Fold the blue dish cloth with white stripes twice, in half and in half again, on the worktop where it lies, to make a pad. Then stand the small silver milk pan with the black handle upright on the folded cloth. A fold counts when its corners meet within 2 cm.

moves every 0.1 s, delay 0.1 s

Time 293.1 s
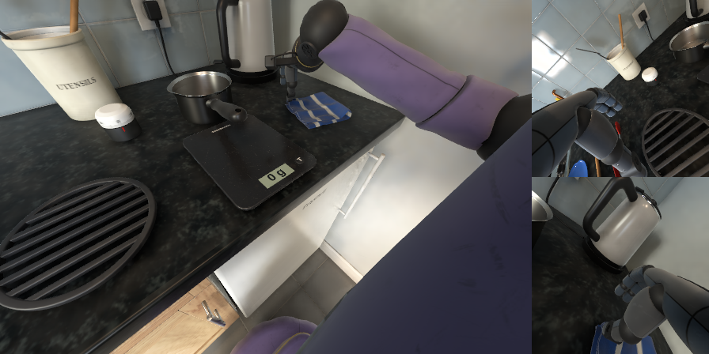C548 R513549377497596527491472596044t517510605i526570606m507570606e577530297 L429515273500600499565499424083t517511604i526408607m507408607e395459198 E460548

hold
R501499499
hold
R501500499
R501501500
R501503501
R500504502499500500500
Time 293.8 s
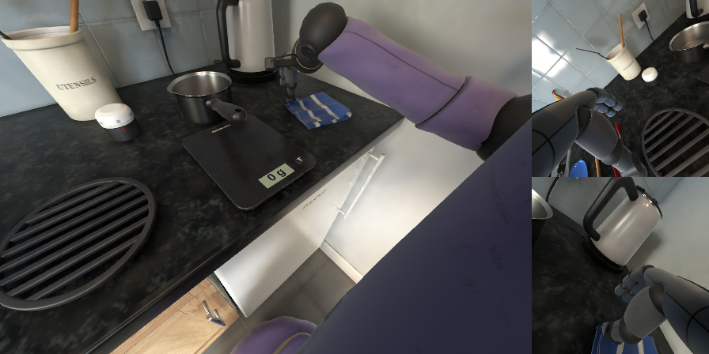C548 R513550377497596528491472596044t517510605i526570606m507570606e577530297 L429515273500600499565499424083t517511604i526408607m507408607e395459198 E460548

R500504502
R499503502
R499503501
R500503501
R500503500
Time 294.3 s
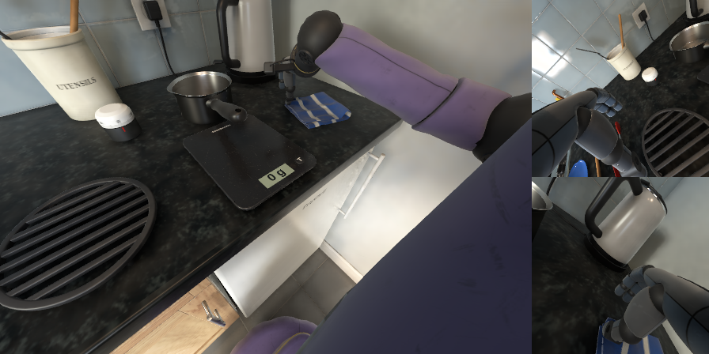C548 R513552379497596527491473596044t517510605i526570606m507570606e576530298 L429515273500600499565499424083t517511604i526408607m507408607e395459198 E460548

R501504500
hold
R500499499
R501499499
hold
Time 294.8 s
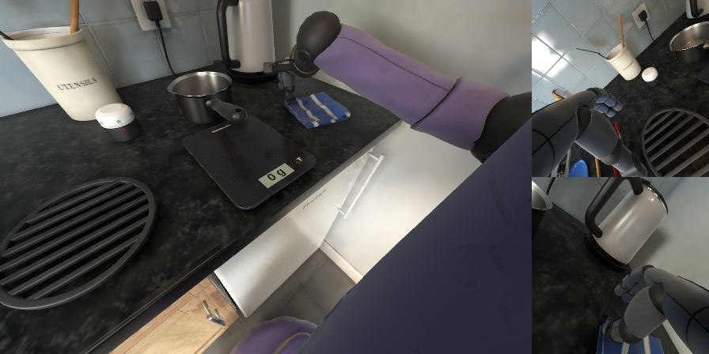C549 R514556378497596526491474596044t516510605i526570606m507570606e576534297 L430519273500600499564499423083t517511604i526408607m507408607e396463198 E460548

hold
Rt501499501
hold
hold
R501497499501501500500
R501494498t500499500
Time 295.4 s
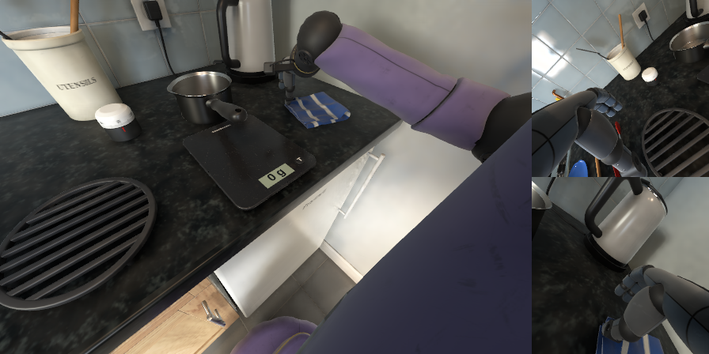C549 R514556378497596527491473596044t517510606i526570606m507570606e577534296 L430519273500600499564499423083t517511604i526408607m507408607e396463198 E460548

R501489497501500500500
R502483496
R503479495
R504477494
R503483495
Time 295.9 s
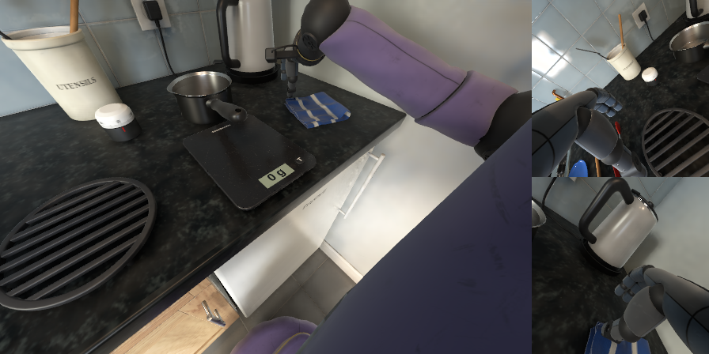C548 R514545377497596528491472596045t517509606i526570606m507570606e576529298 L429515273500600499565499424083t517511604i526408607m507408607e395459198 E460548

hold
hold
hold
R499483497501502502500t500495499i500506500m500506500
R496470493501504503500t500494499i500507500m500507500
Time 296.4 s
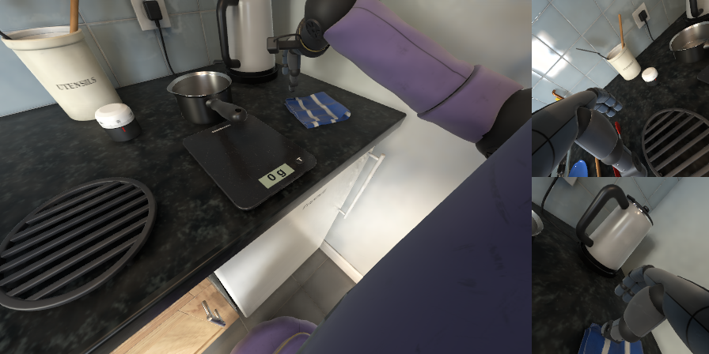C548 R514542377498596528491472596045t517509606i526570606m507570606e577529299 L429515273500600499565499424083t517511604i526408607m507408607e395459198 E460548

R491473485501508507500
R486485478500512510500
R484492475500514511500t500499500e478510488
R483494475501514511500e478510487
R484496475501515511500
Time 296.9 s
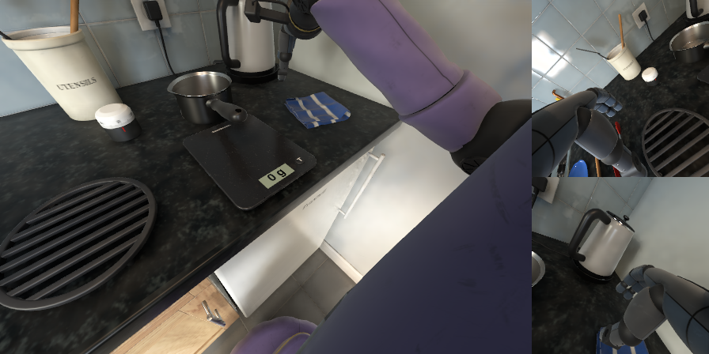C548 R508532367488595530514472595057t517504605i526577606m507577606e569532296 L429515273500600499565499424083t517511604i526408607m507408607e395459198 E460548

R484497475501515511500
R484496475501514511500
R484496475501514511500
R484496475501514511500
R484496475501514511500
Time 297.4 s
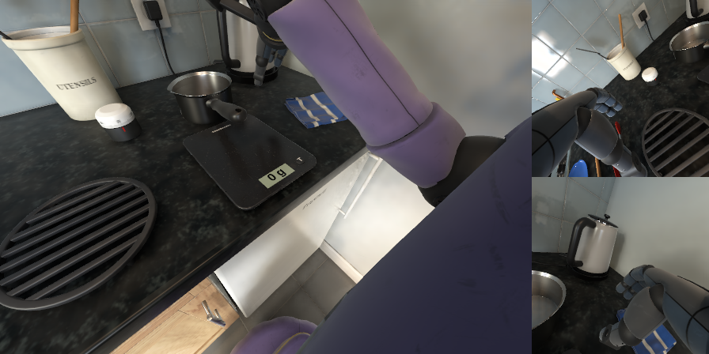C548 R499531355477590536544476586057t517504605i526577606m507577606e557537286 L429515273500600499565499424083t517511604i526408607m507408607e395459198 E460548

R484497475501514512500e476502483
R484497476501514512500e477501484
R484496476500514511500e476499483
R483496475500514511500e478497488
R484496475501514511500e483496494
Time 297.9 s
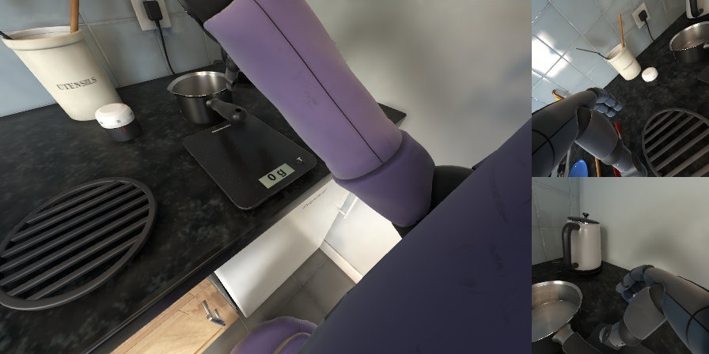C548 R489529342469584544569488571057t517504605i526577606m507577606e544538276 L429515273500600499565499424083t517511604i526408607m507408607e395459198 E460548

R485497477501514510500e485496498
R488497481500511509500e488496501
R491498486500508507500e492496503
R496499492500504504500e496497503
R499499497
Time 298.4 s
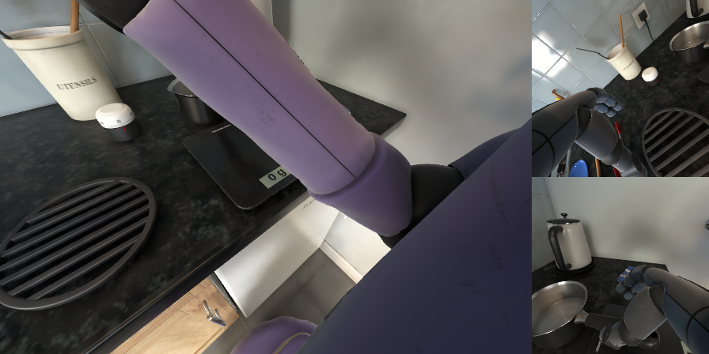C548 R482528332466578552583500555057t517504605i526577606m507577606e538536275 L429515273500600499565499424083t517511604i526408607m507408607e396459198 E460548

R501499499500500500500
hold
R500500500
R496508505e501499506
R492517510e501498507
R490524514e500498507
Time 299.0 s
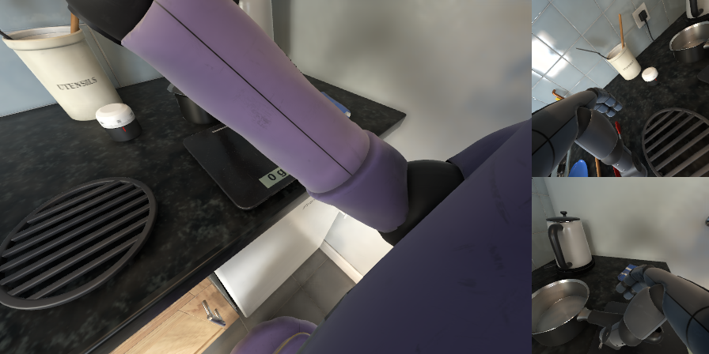C549 R482535333466578552584500554057t517504605i526577606m507577606e538540275 L430519273500600499564499423083t517511604i526408607m507408607e396463198 E460548

R489526514e499497507
R490522512
R493515509
R497508504
hold
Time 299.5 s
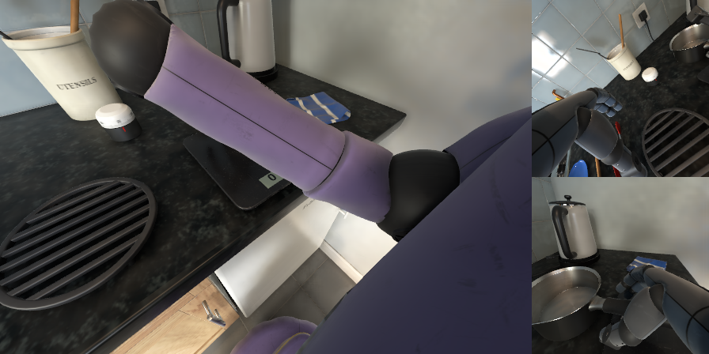C548 R475543340466578552584500555057t517504605i526577606m507577606e537535278 L429515273500600499565499424083t517511604i526408607m507408607e396459198 E460548

hold
Rt500506500i500494500m500494500
Ri500489500m500489500
Rt500506500i500495500m500495500
Rt500505500i500495500m500495500
Rt500505500i500497500m500497500
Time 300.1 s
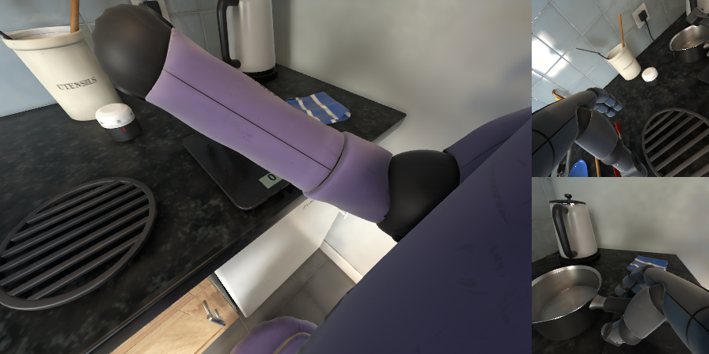C548 R475543340466578552584500555044t517509605i526569606m507569606e537535278 L429515273500600499565499424083t517511604i526408607m507408607e396459198 E460548

hold
Rt500503500i500498500m500499500
Rt500511499i500492499m500496500
Rt500503500i500497500m500499500
Rt501513498i500490498m500495499
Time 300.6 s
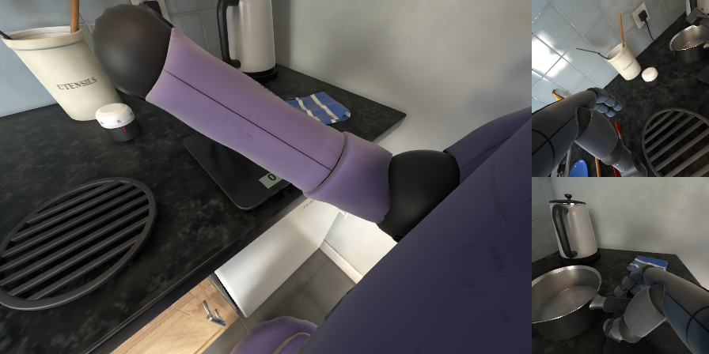C548 R475543340466578552584500555037t517514605i526566606m507566606e537535278 L429515273500600499565499424083t517511604i526408607m507408607e396459198 E460548

Rt500502500i500501500m500496500
Rt499502501
Rt499500501i500503501m500497501
Rt499502501
Rm500496500
Rm500495500
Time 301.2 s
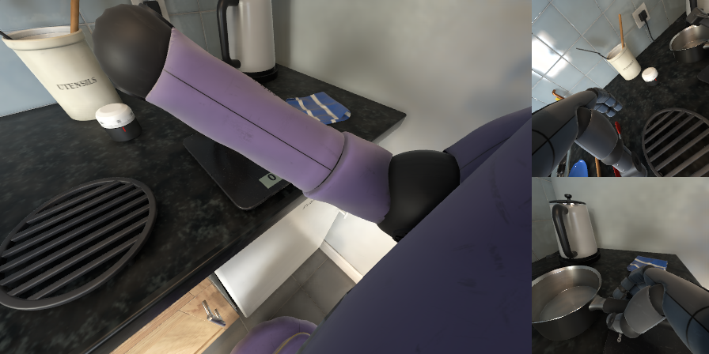C548 R475543340466578552584500555024t517522606i526562606m507562606e537535278 L429515273500600499565499424083t517511604i526408607m507408607e396459198 E460548

Rt500501500
Rt500504499i500497500m500499500
Rt501512497i500492498m500496499
Rt501511497
Rt501511496i500492497
Rt501513496i500491497m500496499
Rt502517494i500488496m500494498
Rt502520493i500486495m500493498
Rt503521492i500485494
Rt503522491i500484493m500492497
Rt503525489i500482492m500491497
Rt504528487i500480491m500490496
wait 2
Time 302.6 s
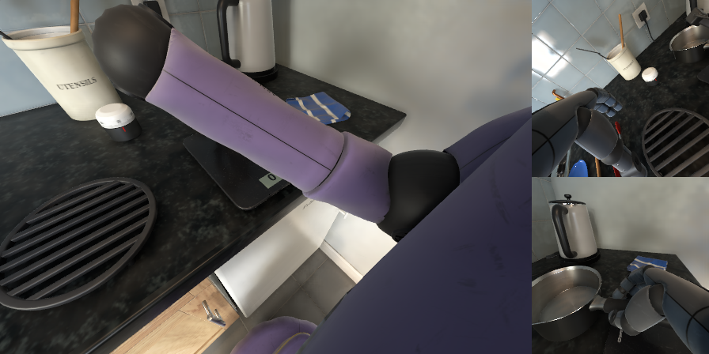C548 R475543340466578552584500555015t516528605i526559606m507559606e537535278 L429515273500600499565499424083t517511604i526408607m507408607e396459198 E460548

R502483500499499499500
R503468500
R507463500
R510470499
R508481499
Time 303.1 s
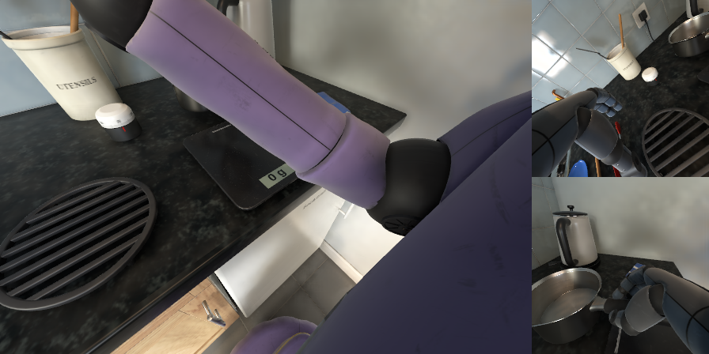C548 R477534340467580550583500556015t516528605i526559606m507559606e535533280 L429515273500600499565499424083t517511604i526408607m507408607e396459198 E460548

hold
R501497500
hold
hold
R501497499502500501500
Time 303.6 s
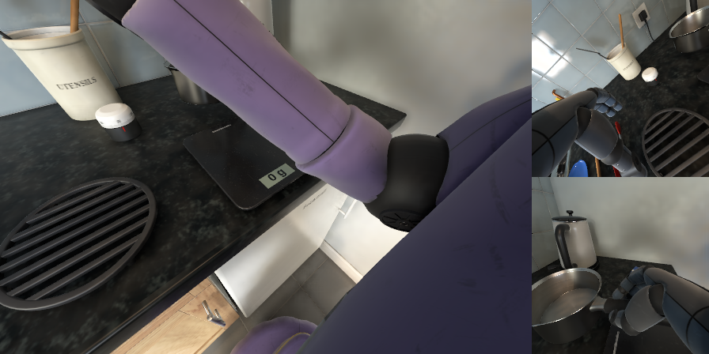C548 R478529340467580550583500555015t516528605i526559606m507559606e535533281 L429515273500600499565499424083t517511604i526408607m507408607e396459198 E460548

R509496499e508502503
R523495498503500502500e519506503
R534494497503501502500e527510501
R540493497504501502500e530510500
R542493497504501502500e532509499
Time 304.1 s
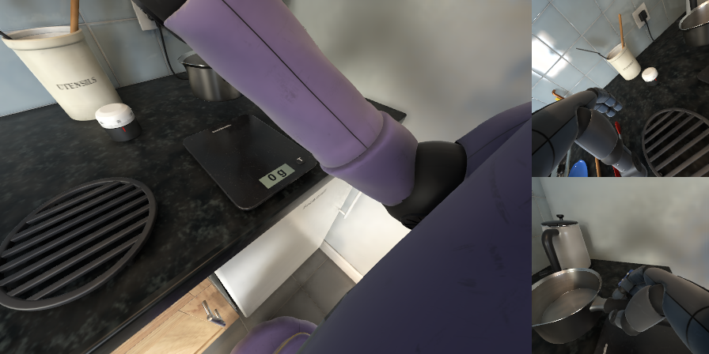C548 R488528339466578553583500555015t516528605i526559606m507559606e542535282 L429515273500600499565499424083t517511604i526408607m507408607e396459198 E460548

R542495498503502501500e532508498
R542497498502502501500e532506497
R541498498501502501500e531506493
R541498499501502501500e526507485
R542498499501502500500e524507480
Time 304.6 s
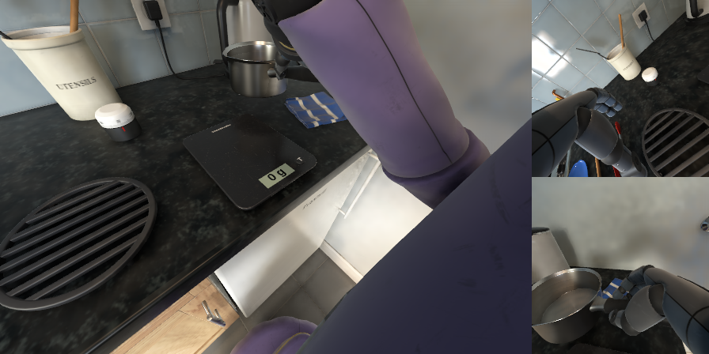C548 R510527339466576556585500553015t516528605i526559606m507559606e560540280 L429515273500600499565499424083t517511604i526408607m507408607e395459198 E460548

R542499498501502500500e522507476
R541499499502502500500e524504479
R541502499501502500500t506528486m500490496e525503478
R540506499501502500500e525502475
R536510498501502500500e522501473
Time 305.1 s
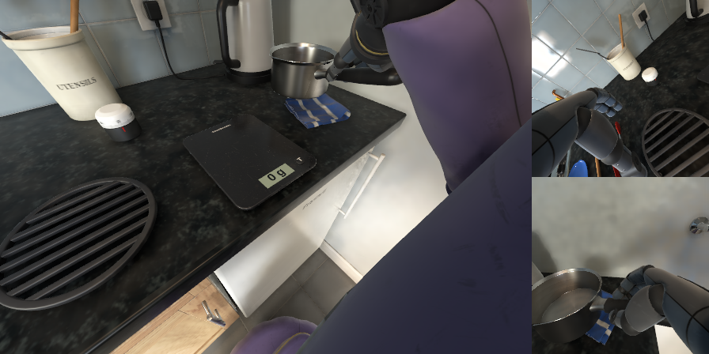C549 R534532338468576557587499550015t516528605i526559606m507559606e574546267 L430519273500600499564499423083t517511604i526408607m507408607e396463198 E460548

R528510498502502501500e520499478
R518507498e515497486
R509502499501501500500
R502499499
hold
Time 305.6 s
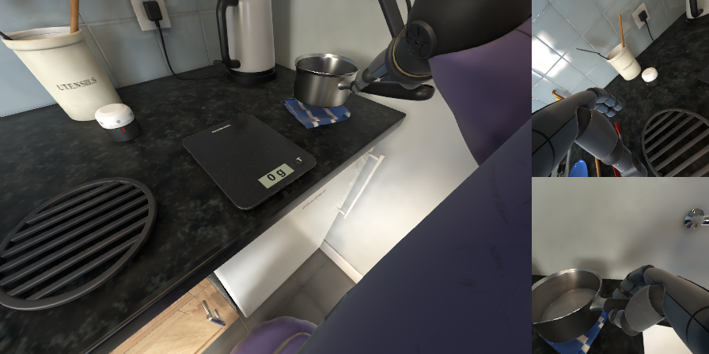C549 R544536338469576558588499548015t517528605i526559606m507559606e583546258 L430519273500600499564499423083t517511604i526408607m507408607e396463198 E460548

hold
R500502498
R499506497
R499509497
R500508498
